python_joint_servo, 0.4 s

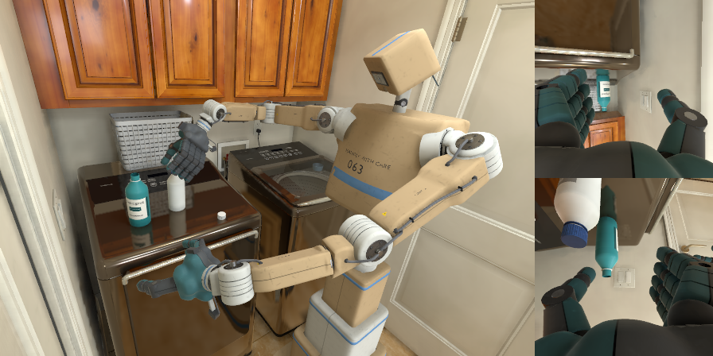R joints 6 83 104 -105 56 103, 576 -529 252, 67 5 -74, -8 100 -1, 109, tips 0 -68 181, 43 67 184, 14 67 184, -14 67 184, -43 67 184. L joints 54 -5 35 -113 56 11, 711 -165 87, 28 -86 -42, 95 30 2, 127, tips 0 78 181, 43 -75 184, 14 -75 184, -14 -75 184, -43 -75 184. Torso joints 747. Camera 864 440 648, -56 -72 -41, -81 58 7
right.servo_j([0.106, 1.454, 1.810, -1.829, 0.971, 1.797])
right.gripper.move(0.109)
right.move_thumb(0.000, -0.068, 0.181)
right.move_index(0.043, 0.067, 0.184)
right.move_middle(0.014, 0.067, 0.184)
right.move_ring(-0.014, 0.067, 0.184)
right.move_little(-0.043, 0.067, 0.184)
left.servo_j([0.939, -0.085, 0.610, -1.979, 0.979, 0.186])
left.gripper.move(0.127)
left.move_thumb(0.000, 0.078, 0.181)
left.move_index(0.043, -0.075, 0.184)
left.move_middle(0.014, -0.075, 0.184)
left.move_ring(-0.014, -0.075, 0.184)
left.move_little(-0.043, -0.075, 0.184)
torso.move(0.747)

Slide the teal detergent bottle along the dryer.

right.servo_j([-0.058, 1.354, 1.832, -1.699, 0.491, 1.445])
right.gripper.move(0.120)
right.move_thumb(0.000, -0.074, 0.181)
right.move_index(0.043, 0.072, 0.183)
right.move_middle(0.014, 0.072, 0.183)
right.move_ring(-0.014, 0.072, 0.183)
right.move_little(-0.043, 0.072, 0.183)
left.servo_j([0.939, -0.086, 0.612, -1.981, 0.978, 0.188])
left.gripper.move(0.128)
left.move_thumb(0.000, 0.079, 0.181)
